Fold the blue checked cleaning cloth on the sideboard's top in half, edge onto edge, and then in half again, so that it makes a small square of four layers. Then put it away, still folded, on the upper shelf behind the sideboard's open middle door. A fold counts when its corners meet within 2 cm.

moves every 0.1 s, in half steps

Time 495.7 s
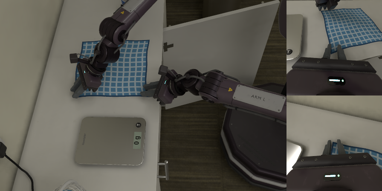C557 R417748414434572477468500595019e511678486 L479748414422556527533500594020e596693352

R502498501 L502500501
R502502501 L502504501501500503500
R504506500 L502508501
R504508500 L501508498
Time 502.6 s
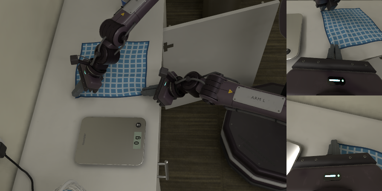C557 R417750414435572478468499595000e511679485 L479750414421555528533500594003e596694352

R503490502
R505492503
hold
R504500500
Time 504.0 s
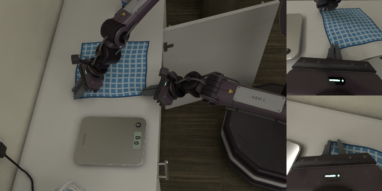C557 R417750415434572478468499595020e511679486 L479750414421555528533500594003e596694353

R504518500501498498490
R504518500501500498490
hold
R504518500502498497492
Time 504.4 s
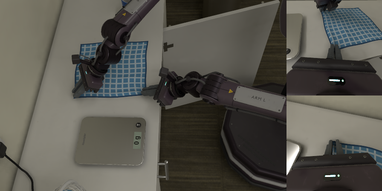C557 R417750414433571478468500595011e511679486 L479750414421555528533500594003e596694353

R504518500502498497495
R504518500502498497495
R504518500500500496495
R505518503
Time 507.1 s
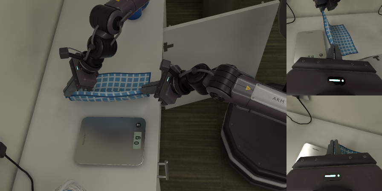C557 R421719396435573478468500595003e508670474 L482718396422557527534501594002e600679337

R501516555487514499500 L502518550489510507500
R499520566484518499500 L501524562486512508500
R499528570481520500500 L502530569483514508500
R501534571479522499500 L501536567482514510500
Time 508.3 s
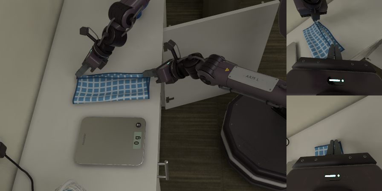C557 R419747434428567480512540591003e518677503 L481746431421553530555540573002e589686360

R504514509496506500500 L504514509496504502500
R503502502
hold
hold
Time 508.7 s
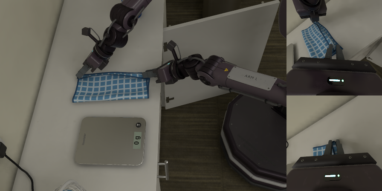C557 R419748435428567481515542590020e518677503 L481748433421553531556542572019e589686361

hold
R502500504 L503500499
R503492511 L506492499
R503484521502498501500 L507482500
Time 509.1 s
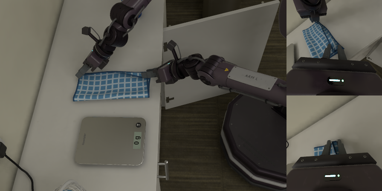C557 R419748436428567481515542590023e518677504 L481748432421553531556542571022e589686361

R504480517505490503500 L510470499
R506478506510482504500 L515462495
R504476500512474503500 L520462479503498499500
R506474499514470504500 L523466463507496497500
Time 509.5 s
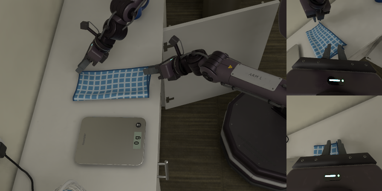C557 R420744438430567476502536593023e520674508 L484741431421553531555541572022e590683355

R508476498516470505500 L528474451508496495500
R510478499516470505503 L532482445508496495500
R512480496513468506500 L531486442508496495500
R516482493510466506504 L529486443508496495500
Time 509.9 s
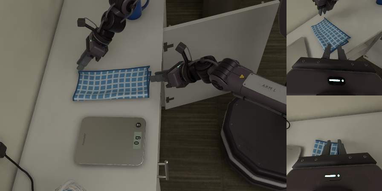C557 R421740438434567467479525594026e521672511 L490737419422554531554535576022e596681343

R520488491507466507500 L530484444509496496500
R522490490505466508500 L531486442509496496500
R527494486503464507500 L531486442509496494500e538502458
R530496486501464506504 L530486444509496494500
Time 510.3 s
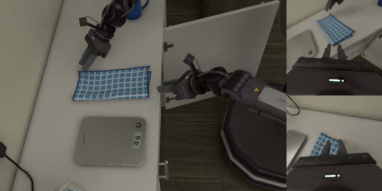C557 R426738435441566453453519586027e523670514 L496733406423555532553528580022e605680332

R532498487501466506500 L530486444508496495500
R531496489502466508500 L530484444508496495500
R531498489503466507500 L530486444509496496500
R532498487503464507504 L531486442509496496500
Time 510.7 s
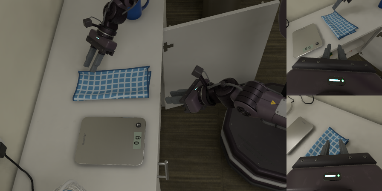C557 R432738433452564440432515571031e525669516 L502731394424555533551521583022e614679323

R532498487501464506500 L531486442509494494500
R531498489501466506500 L529484443509494494500
R531498489502466508500 L530486444508496495500
R533496488502464508504 L531484442509496496500
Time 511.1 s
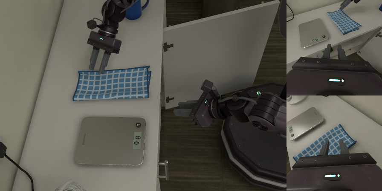C557 R438738430466563430414510551035e525669516 L509728381425556534548513586022e625677317

R533496488503464507500 L531486442509496496500
R533498488503466507500 L530486444508496495500
R532500490501466506500 L529486445508496495500
R531498491501466506503e486500482 L526486450508496495500
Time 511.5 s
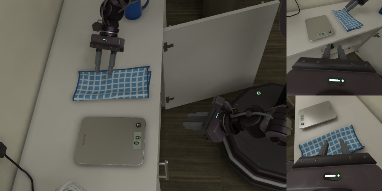C557 R445738427482563424404505526039e524669514 L515725368425556535546506589022e635675312

R530496490503468507500 L524490458508498495500
R527496491503470507500 L519492465505498496500
R524500496502478504500 L515494472504498498500
R515498498501486503500 L511494483503498499500
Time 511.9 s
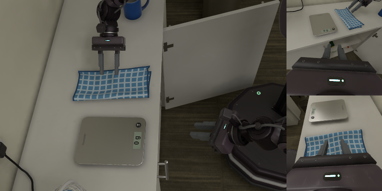C557 R450738426496564423400500505042e522669511 L519723360426557536544501590022e641673310

R510500499502492501500 L508496491
hold
hold
hold
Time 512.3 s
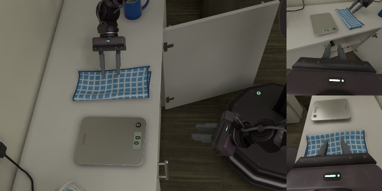C557 R451738425498564423400500502042e521669511 L520723359426557536544500590022e642673310

R486498503498506499497 L496500510500498500500
R466500509497512501500 L491504518
R443504516497518501500 L484510530500496500500
R426506520497522501487 L478514538500492500500
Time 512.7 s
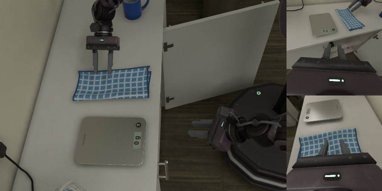C557 R442739428491563423401500512032e520670508 L516724364425557534541500591022e639674311

R419504520497524501500 L475516548500492500500
R424506521497524501500 L471516555499492502503
R442512518499520502500 L469516558501490503500
R463520514499512502500 L469518558502490501500e443516528
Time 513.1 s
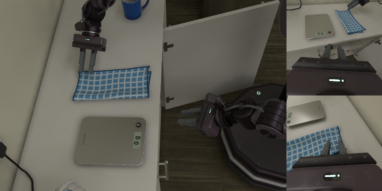C557 R426742432479562424404500527026e516674501 L509729376423557529535500594022e629679315

R479524511 L467518560500490500500
R489524507 L467518560499490502504
R497518505 L467520560499490502500
R502510504 L469520558500490500505
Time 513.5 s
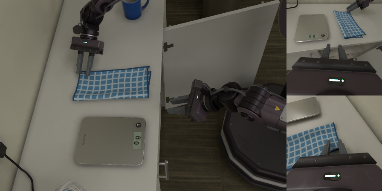C557 R424747434478561424404500528026e514677496 L501733389421557523528500596027e617682323

R506506506 L467518557502490501500
R505504510 L464518553501490503500
R504504512 L463518545499490502500
R504504512 L461518539500490500500
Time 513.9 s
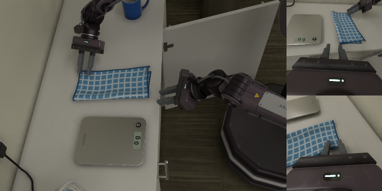C557 R424748436478561424404500528026e515677497 L493738400419556517521500598027e606687333

R504506512 L461518537500492500500
R503504511 L462516535500492500500
R505504508 L464516532499492502500
R505504503500500500497 L469514528499494502500
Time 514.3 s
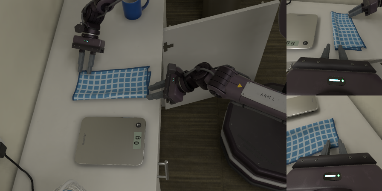C557 R424750438478561424404500528026e515678497 L484742408418556512515501599027e598689345

R505504503501500498508 L477512518500494500500
R506502501 L484512511
R504492500 L491514506
R506480499 L495512504
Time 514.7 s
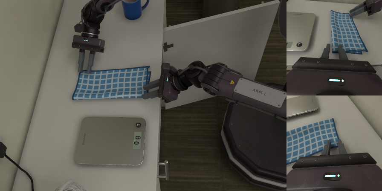C557 R424749438478562424404500528024e515678497 L480745410418556511513500599027e595691351

R505462496 L499510502
R506452494 L500510500
R505462496 L500512500
R504478498 L500512500
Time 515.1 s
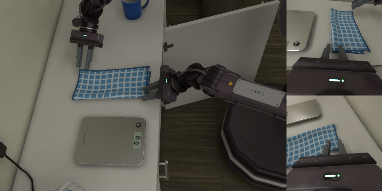C557 R424741437478562424404500528024e515674500 L479748410418556510513500599027e594692353

R504490498 L500506500
L502500501
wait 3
L503498499500500500473
hold
hold
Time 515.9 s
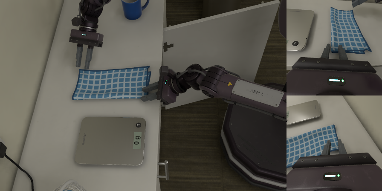C557 R424741437478562424404501528024e515674500 L479749410418556511513500599027e594692354

hold
R503496499
hold
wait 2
L503498499502500501500
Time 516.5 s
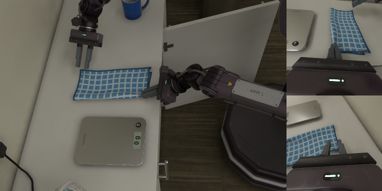C557 R424741437478562424404501528024e515674499 L479749410418556511513500599002e594692354

L503496495506498501500
L504496490512498503500
L503494488516500501500
L501494487517500499500
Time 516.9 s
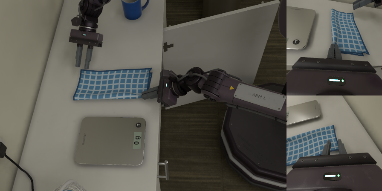C557 R424741437478562424404501528024e515674499 L479749409418555514512492599002e596693351

L501496487516500501500
R504498500 L502498489513500501518
L504498493509500501500
hold
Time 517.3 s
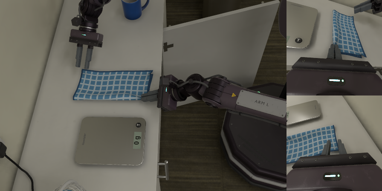C557 R424741437478562424404501528024e515674500 L479748406418553520512483598002e598695349

hold
L502498501
hold
R506498499499500502503 L503494499
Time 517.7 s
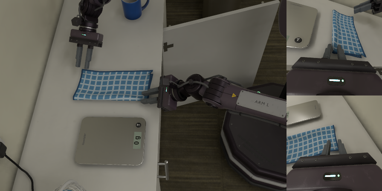C557 R424741437478562424404501528024e515674500 L479748407418553520512482598020e598695349

R517496496500498500500 L504482500494502501500
R531494491502494501507 L507470504490506501500
R547490485502488501500 L511464521487510502500
R558490482502484501505 L512466538485514505493
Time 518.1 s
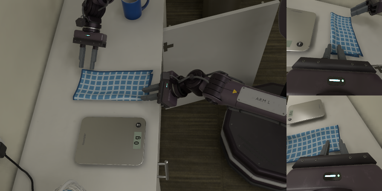C557 R429740435482562424403500523031e517672504 L480743408418554520516489598020e597691348

R570490478502482501500 L514476561489518507500
R579492476503480499505 L516490573493520507490
R573490477503480499500 L515494578494522506500
R562492480503484499500 L513494570494520506500
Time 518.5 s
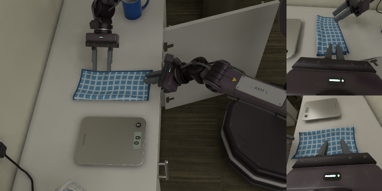C557 R444738430492563423400499509041e521670510 L483740423419551528531497595010e594689351

R547494485501488498500 L512496552496516507500
R532494490500492500500 L510496537498510503500
R518496494 L506496518499504502500
R507498500500498500500 L503496507
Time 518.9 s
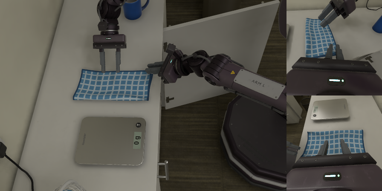C557 R451738428497564423400499503041e522669512 L484740432420550534539500592010e593689354

R504498500 L503498499500502500503
L503498499500502500503
L503498499500500500503
L502498501500500500503
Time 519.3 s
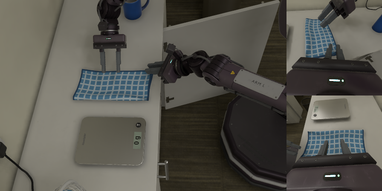C557 R452738428498564423400499503041e522669512 L484740432420550534539500592013e592689354

L502498501502500501496
L503498499
hold
hold
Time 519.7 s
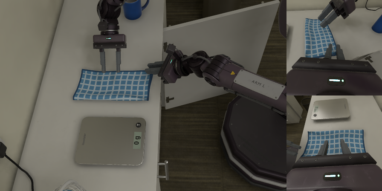C557 R452738428498564423400499503041e522669512 L484740432420549534539500592014e593689354

hold
hold
hold
L503508507498500499500
L503518511
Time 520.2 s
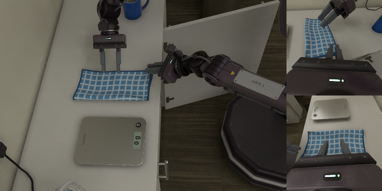C557 R452738428498564423400499503041e522669512 L484741433420550534539500592008e592689355

L503522514
L503522511
L504520509
L501516506
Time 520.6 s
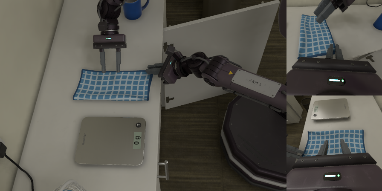C557 R452738428498564423400499503041e522669512 L484746435420550534539500592008e592691358

L504514505
L504514505
L503512507
L502508504
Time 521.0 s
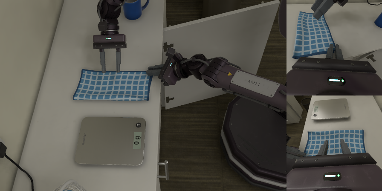C557 R452738428498564423400499503041e522669512 L484749437421550534539500592008e592693360

L502504501
L503502499
L502490497
L501474494
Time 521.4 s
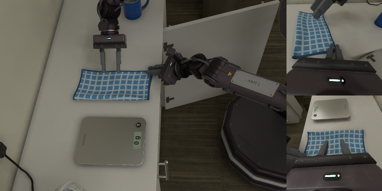C557 R452738428498564423400499503041e522669512 L484749437420550534540500592008e592693360

L500462481498498499500
L499462464498494499500
L494476437499490497500
L490490418499486497500
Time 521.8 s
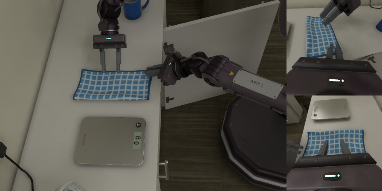C557 R452738428498564423400499503041e522669512 L483742429420551530535500594008e593689355

L489496411498486496500
L488496413498486496500
L493498425500486496500
L494502442499490497500
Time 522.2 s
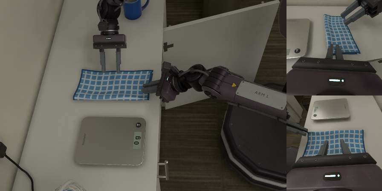C557 R452738428498564423400499503041e522669512 L480742410419554521525500597008e596688348

L495510462498494499500
L497518479
L500518488
L503514492
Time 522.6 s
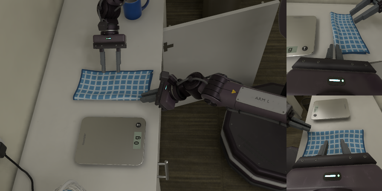C557 R452738428498564423400499503041e522669512 L479746404418555519523501597008e596689347

L503510492
L504510490
L504510490
L503510492
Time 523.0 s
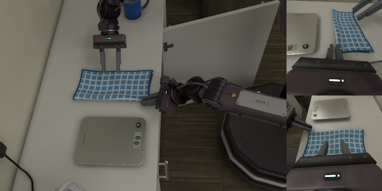C557 R452738428498564423400499503041e522669512 L479748402418555519523501597008e597690347

L503506495
L504498498500500500503
L506480499
L509464496500500500507
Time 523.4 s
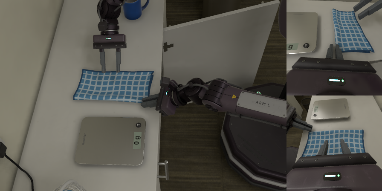C557 R452738428498564423400499503041e522669512 L479748402418555519523500597011e597689346

L521450489500502500500
L532442480
L545448458500506500500
L559462440501510498500
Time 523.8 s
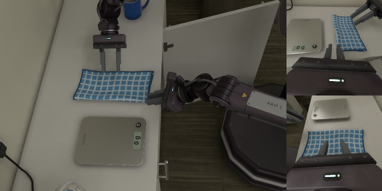C557 R452738428498564423400499503041e522669512 L485737397419555520525501597015e602684336

L565468430499512497500
L567472431498512499504
L567472431500512500500
L565472430501512498506
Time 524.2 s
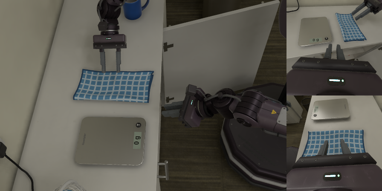C557 R452738428498564423400499503041e522669512 L499731381421556527533501594015e617679321

L565470430499512497500
L567472431499512497503
L562474435499510497500
L556478441501510498500
